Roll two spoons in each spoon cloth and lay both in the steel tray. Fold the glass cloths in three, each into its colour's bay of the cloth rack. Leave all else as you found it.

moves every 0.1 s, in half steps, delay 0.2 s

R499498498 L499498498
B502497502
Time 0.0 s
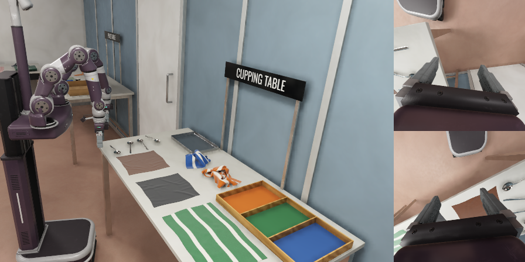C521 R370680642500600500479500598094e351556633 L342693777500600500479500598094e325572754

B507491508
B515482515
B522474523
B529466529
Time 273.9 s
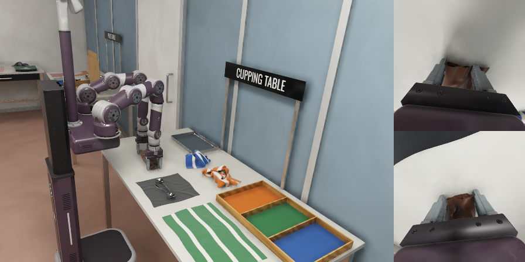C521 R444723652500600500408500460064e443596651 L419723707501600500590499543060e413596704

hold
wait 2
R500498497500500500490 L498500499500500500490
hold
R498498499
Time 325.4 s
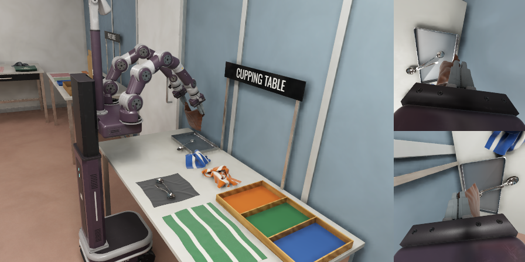C521 R515655730540588524425547454006e450561679 L485655780540588525575453546005e410560744

B455507500
B452508500
B457507500
B469505500
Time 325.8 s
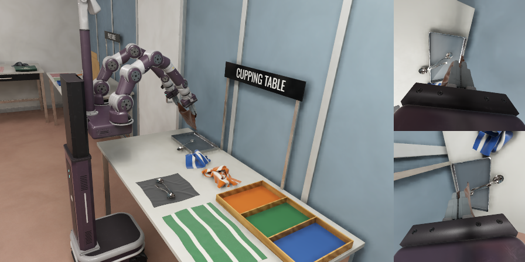C521 R496654722541588525425547454006e433560671 L466654771541588525575452546005e393560736

B486503500
hold
hold
hold
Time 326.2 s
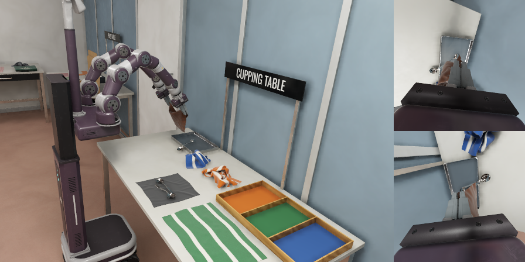C521 R490655720540588524425547454006e426561669 L459655769540588525575453546005e386561734

hold
hold
hold
hold
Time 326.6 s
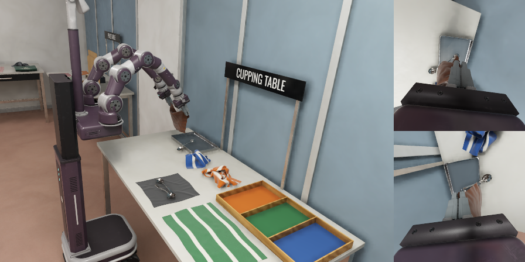C521 R489654719540588525425547454006e425560669 L459654769540588525575453546005e385560734

hold
hold
hold
hold
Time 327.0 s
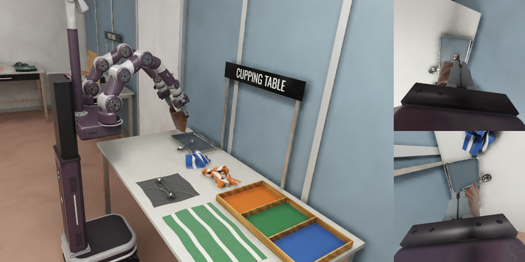C521 R490655720540588524425547454006e426561669 L459655769540588525575453546005e386560734

hold
hold
hold
hold
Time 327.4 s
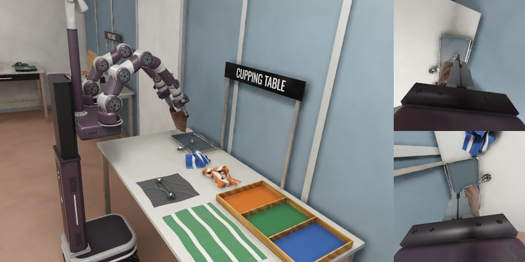C521 R490654720540588524425547454006e426561669 L459655769540588525575453546005e386560734

hold
hold
hold
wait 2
R492510497498500503500 L492512497497500505500
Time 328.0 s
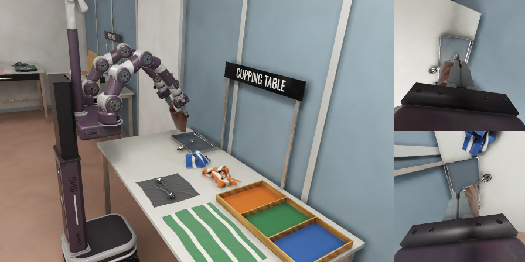C521 R490654720540588524425547454006e426561669 L459655769540588525575453546005e386560734

R486526495494500508500 L486526495493500510500
R480540493491500516500 L482542495492500514500
R474550492489500519500 L476554493490500517500
R473556490488500521500 L473558490488500521500
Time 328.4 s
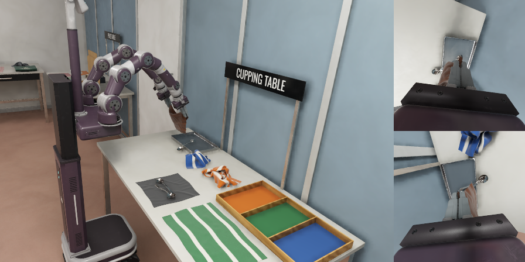C521 R487660719534592521422540452006e428563671 L457660768534592521578460548005e388563735

R472556488489500522500 L473556490488500521500
R470556486489500522500 L471556489488500521500
R469556485488500521500 L468558487488500521500
R469556485490500517500 L469556488487500518500
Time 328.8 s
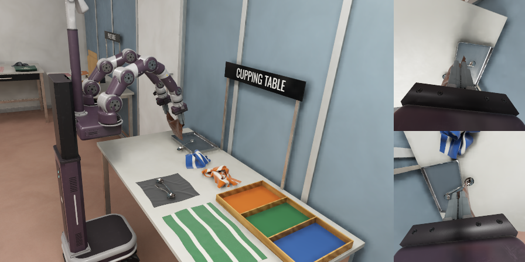C521 R481673716519598512417522449006e432570675 L451674766519597512583478551005e393570739

R470556486492500514500 L472554488491500513500
R472554485492500511500 L469554485494500513500
R471552482493500510500 L468554482495500511500
R469552481495500511500 L468552482493500510500
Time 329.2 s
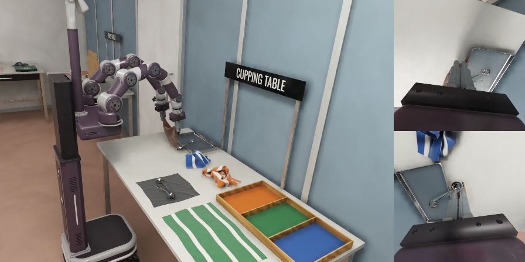C521 R475687713506600504415507448006e436578679 L444688763506600504585493552005e398578741

R468552480495500511500 L466550483494500508500
R465548477 L462548481497500505500
R463542476499500502500 L462544478498500503500
R458540476 L461542475
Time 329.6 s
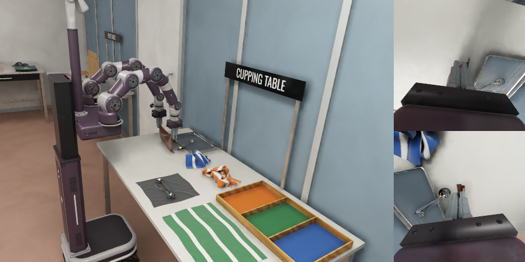C521 R468698709500600500415500448006e437584680 L438698760501600500585499552005e400584742

R458542476 L462542473
R458542476 L463540476
R460542477 L463540476
R461540475 L461540475
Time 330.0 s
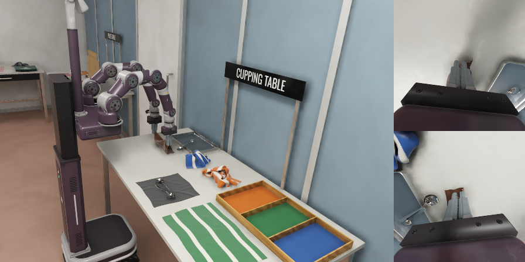C521 R460708704500600500415500448006e437588682 L429708754500600500585500552005e401588742

R461538472 L460538477
R464534475 L465534480
R469528481 L469530481
R476524485 L473524483
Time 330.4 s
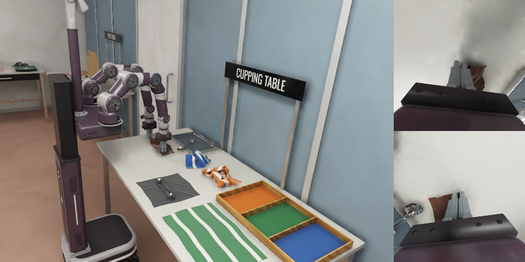C521 R451717698500600500415500448006e436593683 L421718749500600500585500552005e402593741

R479520485 L478518487
R484514488 L483512490
R487508494 L487508491
R492504497 L492504494
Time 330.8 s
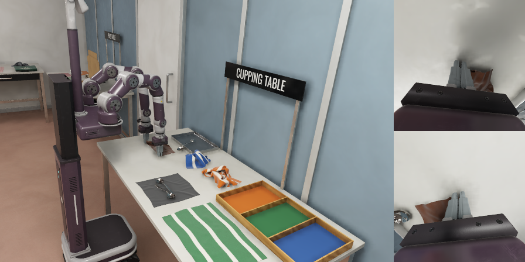C521 R447721695500600500415500448006e436596684 L417722747500600500585500552005e402596741

R497500498
hold
hold
hold
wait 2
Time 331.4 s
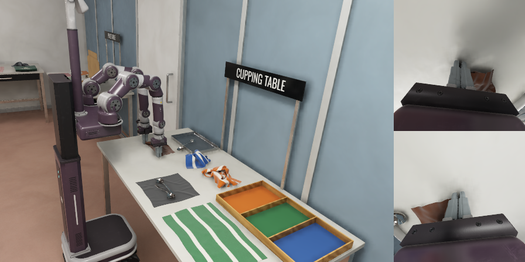C521 R446722695500600500415500448006e435597684 L416723746500600500585500552005e402597740

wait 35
R498498499500500500514 L498498499500500500515
hold
hold
hold
R498498499500500500510 L498498499500500500510
R501498498 L497496500
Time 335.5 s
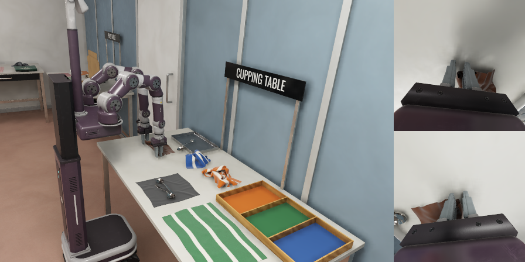C521 R446722695500600500415500448020e435597684 L416723746500600500585500552020e402597740

R502496497 L496494502
R502492497 L497488505
R502488497500500500507 L498478506
R502484497 L503470507
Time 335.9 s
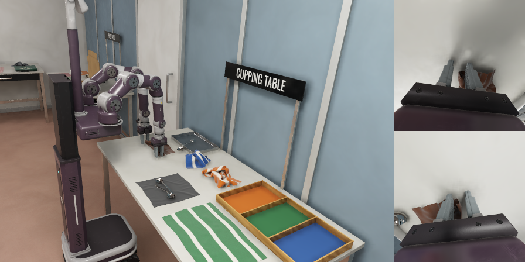C521 R447722695500600500415500448030e436596683 L416722747500600499585500552030e402596741

R502480497500500500504 L509466511
R504478498 L523472516
R506478499500500500505 L534480517
R506478502 L537488517
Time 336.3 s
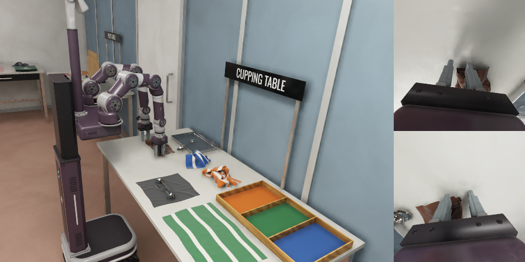C521 R448717694500600500415500448041e436592682 L418715750500600500585500552030e400591742

R507480505500500500503 L537490517
R507482505 L530492514
R507484505 L524492512
R504488505 L517494507
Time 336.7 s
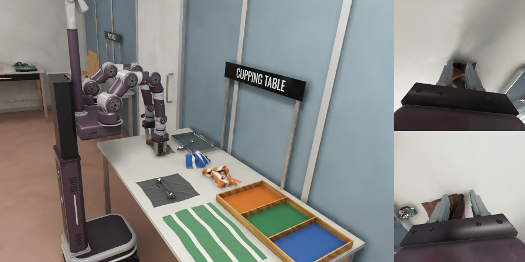C521 R450714695500600500415500448049e435589681 L426713753500600499585501552030e401591742

R502492504 L514496505
R500496500 L506496502
R498498499500500500504
hold
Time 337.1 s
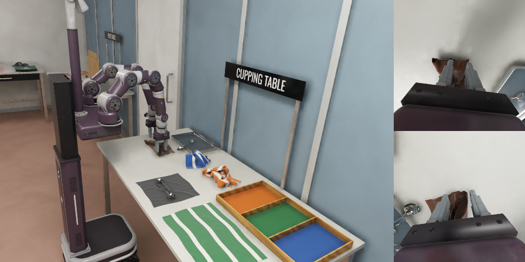C521 R451712696500600500415500448049e435588681 L430712755500600499585501552030e402592743

R498500499500500500497
hold
hold
hold
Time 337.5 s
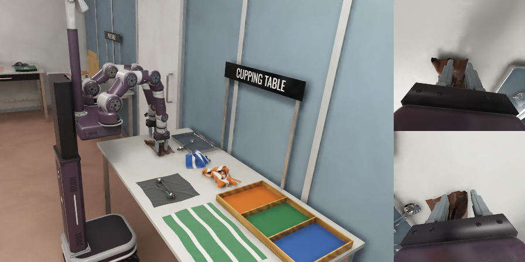C521 R451712696500600500415500448050e435588681 L430712755500600499585500552030e402592743

R500500503500500500497 L501504498500500500503
R503504507500500500489 L506510499500500500495
R506510509 L507514500
R509514511500500500492 L509516501501500498497
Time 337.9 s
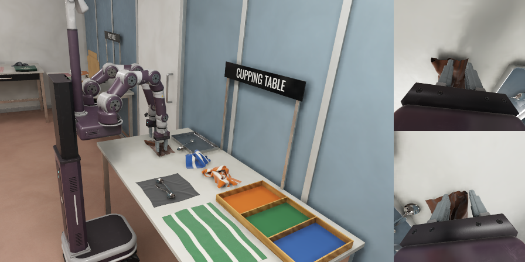C521 R451712697500600500415500448039e435589681 L430713755500600499585501552032e402593743

R506516512 L510518500
R505516511 L510520497
R504518508 L507520497500500500500
R500520503 L504520498
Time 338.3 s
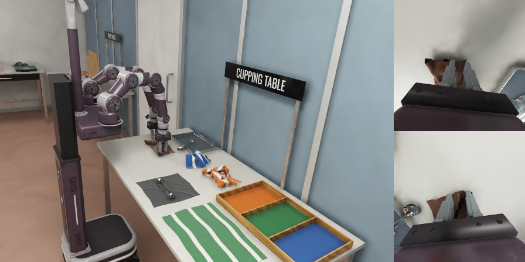C521 R453716699499600500415499448031e436593683 L432717755500600500585500552022e404598743

R499518502 L501518498
R499516502 L498516499
R500510500 L498512499
R498506499 L498506499
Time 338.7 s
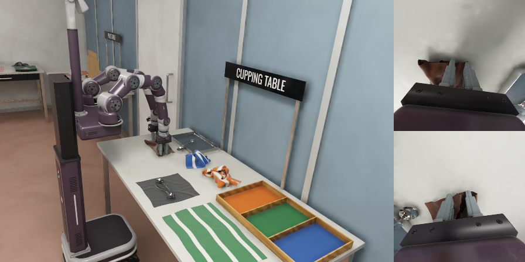C521 R453720700499600500415499448031e437597684 L433722755500600500585501552022e405602743

R498504499 L498504499
hold
hold
hold
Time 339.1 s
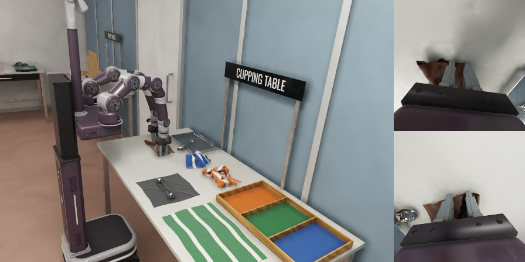C521 R453722701499600500415499448031e437599685 L434723755500600500585500552022e405603743

R498498499500500500492 L496504499500500500493
R497500498500500500490 L494504498500500500490
R495500497500500500494 L494504498
R495498497500500500490 L494504498503500500496
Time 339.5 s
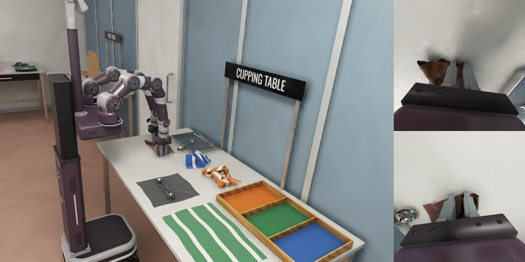C521 R453722700499600500415499448021e437599684 L433723755500600499585501552012e405603743

R497498498 L492504497
R497498498501500498497 L492504497500500500497
R497498498
R497498498500500500500 L494504498500500500505
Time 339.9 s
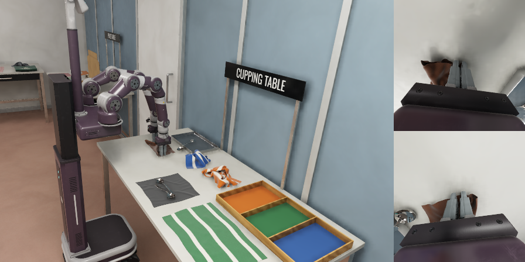C521 R452722700500600500415500448005e437598684 L433723754500600500585500552002e405602743

hold
hold
R497500500500500500495 L494504498502500501495
hold
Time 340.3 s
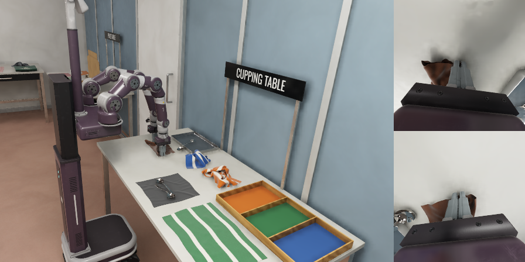C521 R452722700500600500415500448005e437598684 L433723754500600499585500552004e405602743

R498498499
hold
hold
hold
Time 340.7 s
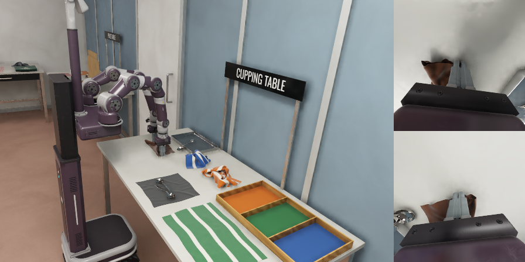C521 R452722700500600500415500448002e437598684 L432723754500600500585500552002e405602743

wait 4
R502488501 L498494499
R504474501500502500500 L497480500500502500500
R507460500 L499462502
R509450501500502500500 L502450501500502500500
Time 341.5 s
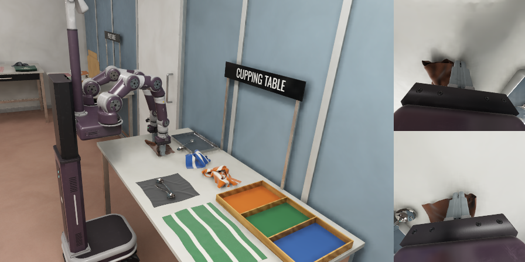C521 R453720700500600500414500448002e437596684 L432721755500600500585500552002e405600743

R512436504500504500500 L502436501499504502500
R515428506 L503426502
R517424507500502497500 L507424505500502500500
R519424508 L509426504502502497500
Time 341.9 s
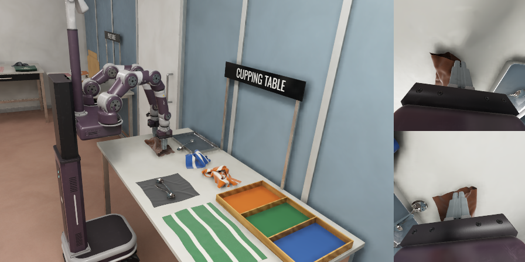C521 R456706701500600501413500450002e435585681 L433708755500600500586500550002e401589742

R520426509502500497500 L511426505503500495500
R522428511505498493500 L513426509503498495500
R522426511503498492500 L514426512503498495500
R524424515502498494500 L512424511503500495500
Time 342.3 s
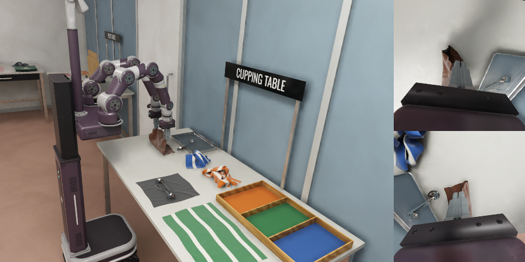C521 R460690703504600503414505450002e431573676 L436691757504600502586496550002e396577739

R524424515503498495500 L510424510503500495500
R525426513505500493500 L512422511505498493500
R522426513505500493500 L511422508505498493500
R523426516502498494500 L510424507503498495500
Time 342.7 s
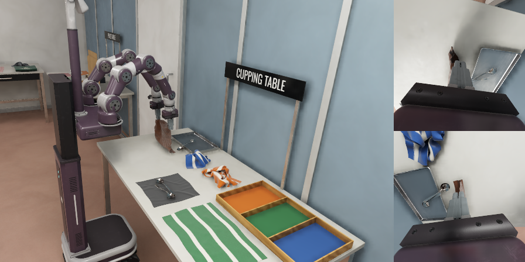C521 R466673706508599505414510449002e427564671 L439674760509599505586490551002e390566737

R522434513502498494500 L510432507503498495500
R521444512 L510442507502500494500
R516454509502500497500 L508452506501500496500
R511462508502500497500 L505460503501498498500
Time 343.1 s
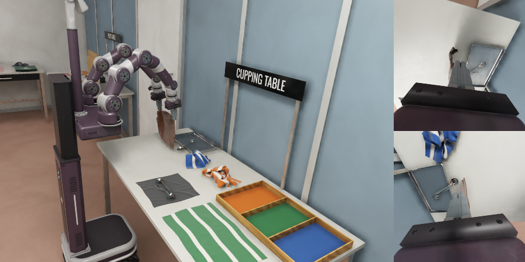C521 R471658710512599507415514449002e424558668 L441659761513599508585485551002e384559735

R507470505502498497500 L504470501502500497500
R503480502 L503478500
R502490501501500498500
hold
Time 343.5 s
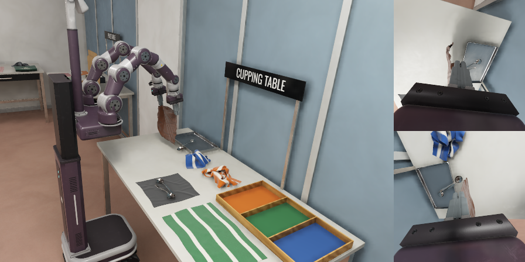C521 R473652711514599509416517448002e423556667 L442652762515599509584483551002e382556733

hold
L498498499
hold
hold
